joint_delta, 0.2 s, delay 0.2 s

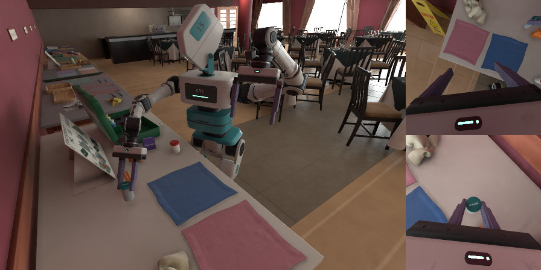R joints 83 4 -76 46 62 -65 26, 736 -25 900, 53 16 -83, 29 -96 0, 43. L joints 129 57 -87 78 -83 113 -157, 486 400 1189, 31 0 -95, 0 -100 0, 128. Torso joints 299. Base. Camera 1168 597 1500, -76 -44 -48, -48 87 -3

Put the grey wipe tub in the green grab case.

R542601521695521363607495 L499502500502500499501500 T501 B500500500
